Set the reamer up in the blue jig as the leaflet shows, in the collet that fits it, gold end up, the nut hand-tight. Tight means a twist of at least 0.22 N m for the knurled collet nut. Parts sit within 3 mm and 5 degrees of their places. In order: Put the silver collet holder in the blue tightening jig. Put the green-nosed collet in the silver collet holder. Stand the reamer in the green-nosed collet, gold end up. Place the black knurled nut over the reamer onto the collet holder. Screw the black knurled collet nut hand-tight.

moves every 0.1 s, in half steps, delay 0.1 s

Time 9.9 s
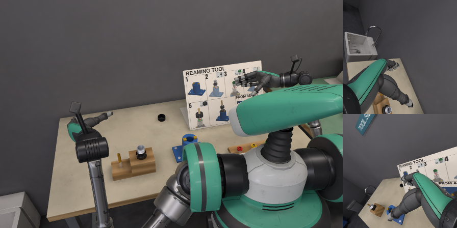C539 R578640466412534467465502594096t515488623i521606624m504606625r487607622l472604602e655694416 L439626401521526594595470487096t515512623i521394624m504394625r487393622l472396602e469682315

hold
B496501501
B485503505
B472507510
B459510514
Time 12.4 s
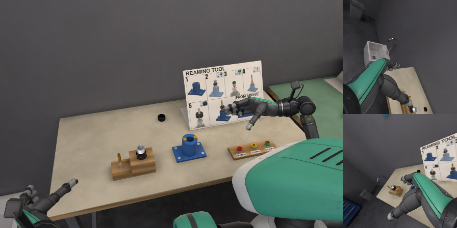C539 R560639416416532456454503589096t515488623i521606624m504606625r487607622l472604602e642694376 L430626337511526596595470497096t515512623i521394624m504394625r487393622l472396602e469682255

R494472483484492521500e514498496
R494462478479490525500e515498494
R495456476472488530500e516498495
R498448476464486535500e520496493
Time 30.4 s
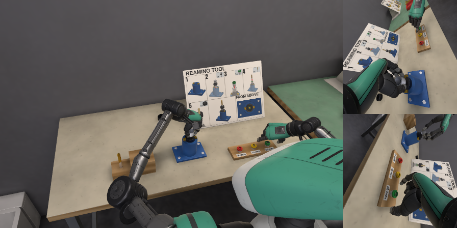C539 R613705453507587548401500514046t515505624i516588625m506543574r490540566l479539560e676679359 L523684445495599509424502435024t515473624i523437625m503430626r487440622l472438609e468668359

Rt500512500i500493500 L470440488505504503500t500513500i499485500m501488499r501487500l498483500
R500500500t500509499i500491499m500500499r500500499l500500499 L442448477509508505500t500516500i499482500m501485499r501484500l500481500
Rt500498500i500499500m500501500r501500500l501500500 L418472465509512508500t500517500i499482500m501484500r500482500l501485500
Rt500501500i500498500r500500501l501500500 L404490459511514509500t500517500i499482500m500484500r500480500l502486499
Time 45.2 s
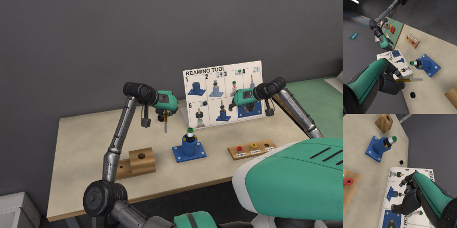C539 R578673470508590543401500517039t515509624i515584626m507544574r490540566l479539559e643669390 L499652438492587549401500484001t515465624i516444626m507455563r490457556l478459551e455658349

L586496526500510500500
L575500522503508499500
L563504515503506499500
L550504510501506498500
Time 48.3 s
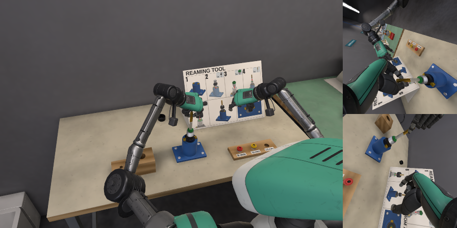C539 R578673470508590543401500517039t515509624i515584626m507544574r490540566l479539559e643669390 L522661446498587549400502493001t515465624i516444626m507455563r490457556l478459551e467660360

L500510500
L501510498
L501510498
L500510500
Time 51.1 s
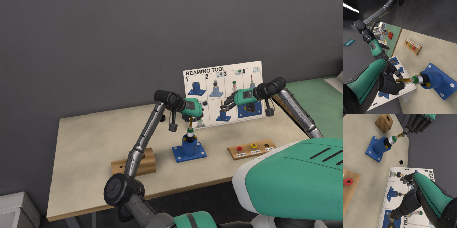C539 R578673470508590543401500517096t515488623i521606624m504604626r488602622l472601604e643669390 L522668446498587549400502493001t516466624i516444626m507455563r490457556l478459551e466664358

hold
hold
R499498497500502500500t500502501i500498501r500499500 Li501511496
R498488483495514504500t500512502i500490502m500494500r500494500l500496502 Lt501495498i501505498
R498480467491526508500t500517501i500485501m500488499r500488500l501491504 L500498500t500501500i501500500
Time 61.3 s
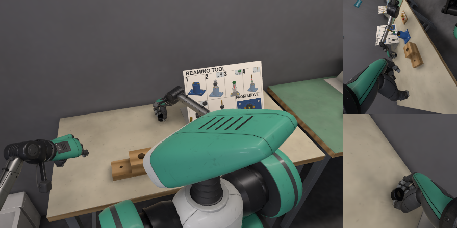C539 R488713506500600500437500578034t515522624i522572626m504572626r488566622l472568609e562671427 L418661389474587543415500447040t516491625i515416626m507456574r491460566l479461560e408634276

R504452493500498500500l500498500
R514436477500486500500m501491497
R524432459500472500500e554488508
R531434446497464500500
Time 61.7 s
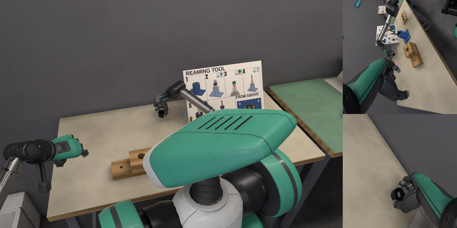C539 R490702503500600500432500574034t515522624i521571626m504571626r488564622l472566609e566670428 L418661389474587542415500447040t516491625i515416626m507456574r491460566l479461560e408634276

R535436442497460500500
R535438439497460500500
R534436440497460500500
R534436440497460500500
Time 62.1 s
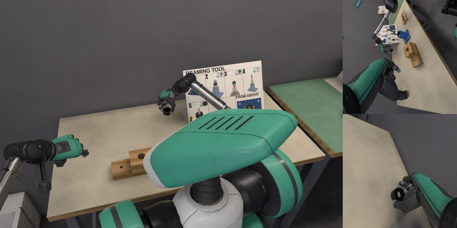C539 R497689491500600501414500552034t515522624i521571626m504571626r488564622l472566609e578668428 L418661389474587543415500447040t516491625i515416626m507456574r491460566l479461560e408634276

R535436439497460500500
R535436439497460500500
R536434440497460500500
R535434439497460500500
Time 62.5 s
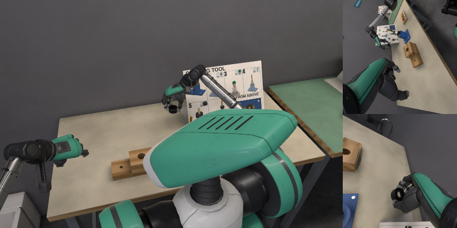C539 R504675478500600501403500525034t515522624i521571626m504571626r488564622l472566609e586666428 L418661389474587543415500447040t516491625i515416626m507456574r491460566l479461560e408634276

R535436439497460500500
R535438439497460500500
R536440440497460500500
R536448438497460500500
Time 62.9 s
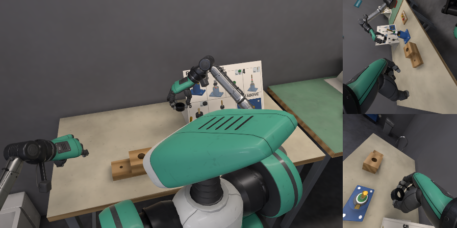C539 R512662465500600501400500496034t515522624i521571626m504571626r488564622l472566609e590663428 L418661389474587543415500447040t516491625i515416626m507456574r491460566l479461560e408634276

R536462435499462499500
R536478438499466499500e530490493
R535492442497468500500e538486490
R529500453497474500500e534492489
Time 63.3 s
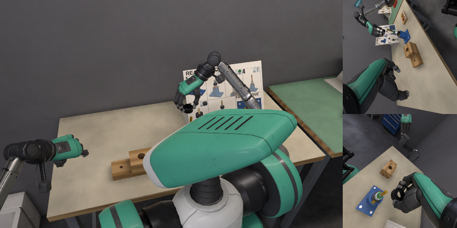C539 R520656452500600501405501470034t515522624i521571626m504571626r488564622l472566609e594661427 L418661389474587543415500447040t516491625i515416626m507456574r491460566l479461560e408634276

R521504465497482500500
R510504482497490500500
hold
R500498500
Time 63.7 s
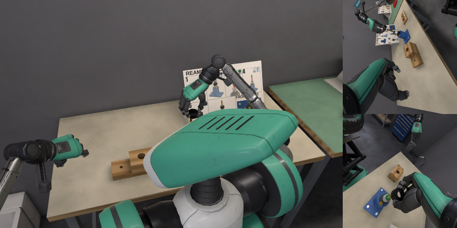C539 R524657445500600500409500459034t515522624i521571626m504571626r488564622l472566609e600660425 L418661389474587543415500447040t516491625i515416626m507456574r491460566l479461560e408634276

hold
hold
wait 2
E492499
E470495
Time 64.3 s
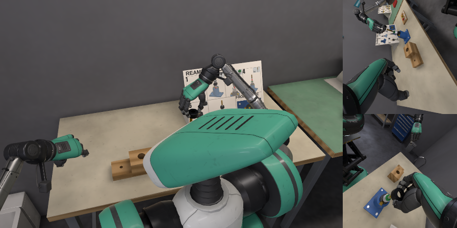C539 R524656445500600500409500459034t515522624i521571626m504571626r488564622l472566609e600660425 L418661389474587543415500447040t516491625i515416626m507456574r491460566l479461560e408634276

E437489
E404483
E379478
E368476
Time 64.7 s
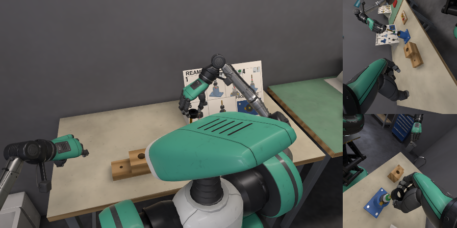C539 R524656445500600500409500459034t515522624i521571626m504571626r488564622l472566609e600660425 L418661389474587543415500447040t516491625i515416626m507456574r491460566l479461560e408634276

E372477
E392481
E425486
hold
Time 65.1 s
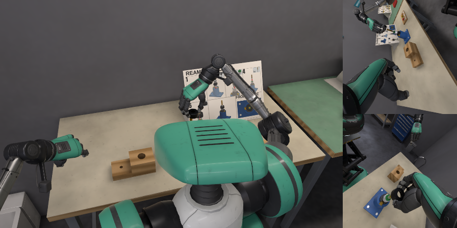C539 R524656445500600500409500459034t515522624i521571626m504571626r488564622l472566609e600660425 L418661389474587543415500447040t516491625i515416626m507456574r491460566l479461560e408634276

hold
hold
hold
hold
hold
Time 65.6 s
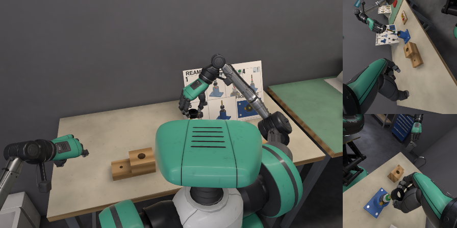C539 R524656445500600500409500459034t515522624i521571626m504571626r488564622l472566609e600660425 L418661389474587543415500447040t516491625i515416626m507456574r491460566l479461560e408634276

hold
R494516497504500502500
R489534495507500505500
R494552497506500503500
R498558498
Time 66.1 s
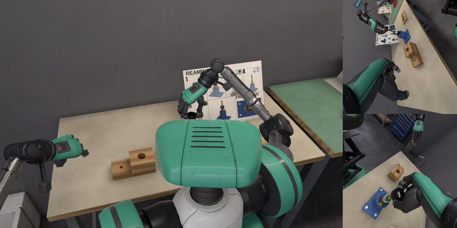C539 R522661445498600503409499460034t515522624i521571626m504571626r488564622l472566609e601662424 L418661389474587543415500447040t516491625i515416626m507456574r491460566l479461560e408634276

R500560500
R500554498
R502544498
R502532500
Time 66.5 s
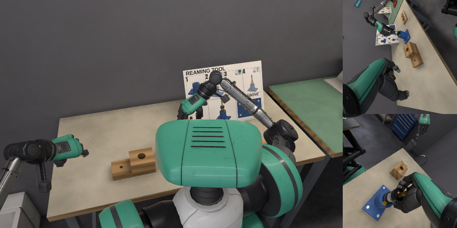C539 R522674445498600504409500460034t515522624i521571626m504571626r488564622l472566609e605667421 L418661389474587542415500447040t516491625i515416626m507456574r491460566l479461560e408634276

R500516500
hold
hold
R500500498
R500502500
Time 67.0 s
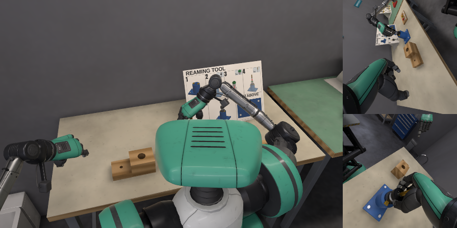C539 R522677445498600504408500460034t515522624i521571626m504571626r488564622l472566609e607668419 L418661389474587543415500447040t516491625i515416626m507456574r491460566l479461560e408634276

R502506500
R500508500
R500508498t502522494i499487497m500491498r500499500l500499500
R500498498
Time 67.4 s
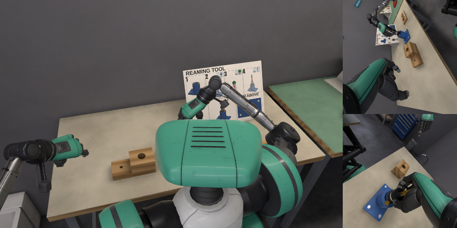C539 R522678445498600504408500460032t515523624i521569625m504570625r488564622l472566609e607668419 L418661389474587543415500447040t516491625i515416626m507456574r491460566l479461560e408634276

hold
hold
hold
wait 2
R498500500500512500500
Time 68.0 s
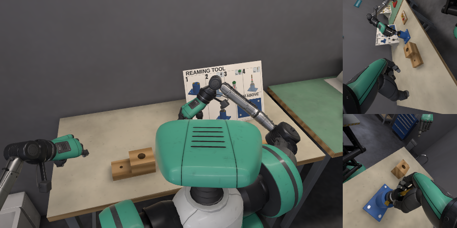C539 R522678445498600504408500460033t514522624i521570626m503571626r488563622l472565609e607668419 L418661389474587542415500447040t516491625i515416626m507456574r491460566l479461560e408634276

R498500498500526500500t502521495i499488497l500499500
R498502498500548500500t502520495m501492497
R498502500502568498500
R498502500502582498500t502520495i499489497
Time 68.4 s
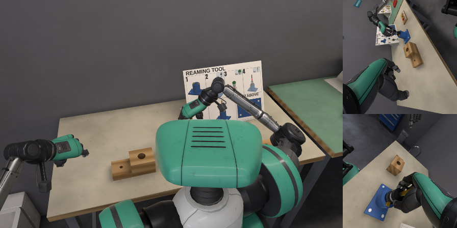C539 R522678445499600504401499485034t514521625i521570626m503570626r488563622l472564609e611668417 L418661389474587543415500447040t516491625i515416626m507456574r491460566l479461560e408634276

R496502500502592500500t502521495
R496502502502596500500t502522494i499488497
R496502502502598500500t503524494m501491498
R498502502502598500500i499488497
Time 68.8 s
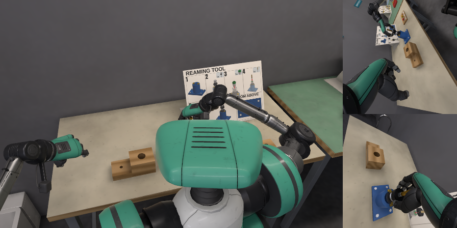C539 R521678445502600504413500549034t514521624i521569625m503570626r488563622l472564609e617664413 L418661389474587543415500447040t516491625i515416626m507456574r491460566l479461560e408634276

R498500504502598498500
R498500504500598498500i499487497
R498500504502596498500t502523494e425494545
R498500504502584498500e440466541
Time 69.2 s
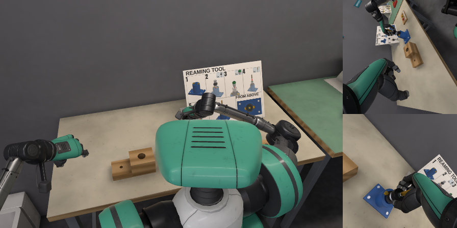C539 R521678446503600501467500594034t514522625i521570625m503570626r488563622l472564609e607667419 L418661389474587542415500447040t516491625i515416626m507456574r491460566l479461560e408634276

R498500504502570498500e460434535
R500500504500562498500t503522494i499488497e473402527
R502500504500564498500t504521495e472378519
R504500504500568498500i499489498e465380512
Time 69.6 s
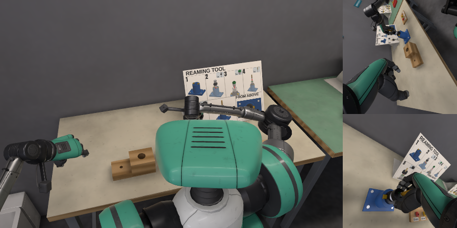C539 R520679446503600500518500598034t513521624i521569625m503570626r488563622l472564609e598654427 L418661389474587543415500447040t516491625i515416626m507456574r491460566l479461560e408634276

R505498506500572498500e456390505
R505498506500582498500m501492497
R507498505500592498500
R507498505500598498500t502520495i499490497
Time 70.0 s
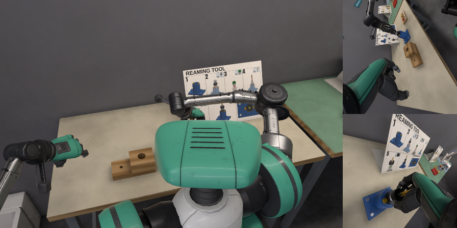C539 R521679446502600498568500574034t514521625i521569626m503570626r488563622l472564609e589630428 L418661388474587543415500447040t516491625i515416626m507456574r491460566l479461560e408634276

R507498505500596498500m501493498e442436487
R506496503500582498500t502519496e450444484
R504496504500566498500t503522495e462458484
R504496502500538500500t504525494i499489498m501492497
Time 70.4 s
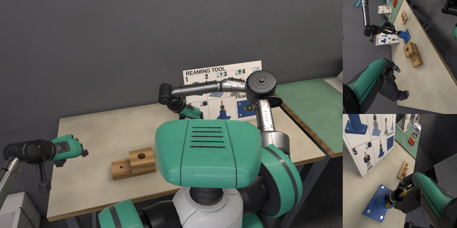C539 R521679447501600496598500519034t513520624i521569625m503570626r488563622l472564609e577617425 L418661389474587543415500447040t516491625i515416626m507456574r491460566l479461560e408633276

R502496502500514500500
Rt505523494
hold
R502498500500500500500t505521495i499490497
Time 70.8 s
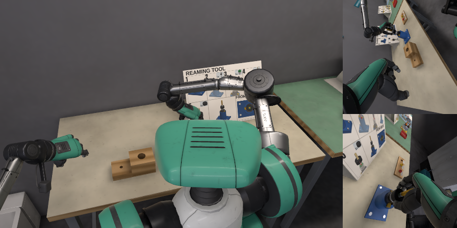C539 R521679447500600496600500507034t513521624i521569626m503570626r488563622l472564609e575614424 L418661389474587543415500447040t516491625i515416626m507456574r491460566l479461560e408634276

hold
hold
hold
R500498502500494500500t503518496i500492498m501494498
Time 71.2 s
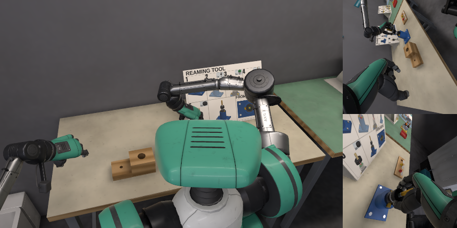C539 R521679446500600496600500507034t514520624i521569626m503570626r488563622l472564609e575614424 L418661389474587543415500447040t516491625i515416626m507456574r491460566l479461560e408634276

R500498502498484500500t501508499i500496499m500497499e499484492
R502498502498460500500t500499500i500501500m500501500e508472485
R500498502500436502500t500499500r500501500l500501500
R500500500500416502500t500499500i500502500m500502500r500503500l500503500
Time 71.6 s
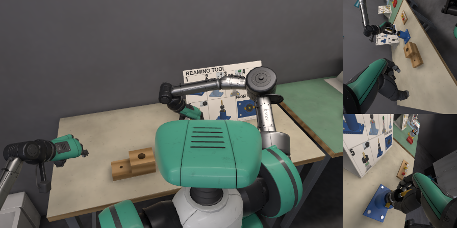C539 R521679447500600497596501527037t514518625i521569626m503570626r488563622l472564609e575611423 L418661389474587543415500447040t516491625i515416626m507456574r491460566l479461560e408634276

R500500496500402504500t499499500i500503500m500503500r500504500l500504500e559496487
R499500494500398504500t498497500i500506500m500505500r500506500l500506500
R499500494502398502500t499494499i500509500m500508499r500511500l500513500
R500500496502398502500i500507500m501506499r500512500l500513500
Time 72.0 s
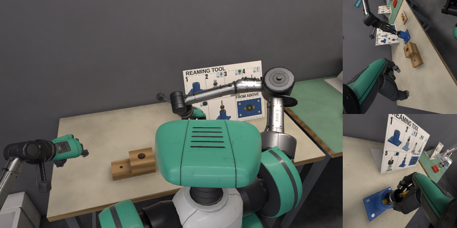C539 R521679446500600498556501583044t514515625i521574626m503574626r488568622l472569609e588610420 L418661389474587543415500447040t516491625i515416626m507456574r491460566l479461560e408634277

R498500496500396502500t500498500r500510500l500510500
R500500496498396502500t501502500
R500500496498398502500e597558465
R500500496498398502500
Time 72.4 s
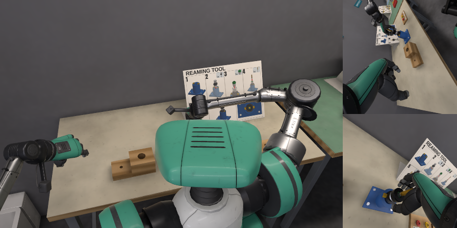C539 R521679446500600499485501599052t515512624i521579626m504579625r488579622l472582610e608619416 L418661389474587543415500447040t516491625i515416626m507456574r491460566l479461560e408634276

R500498496500396502500
R502500498500398502500t500501500
R502498500498402502500
R502498500498402502500
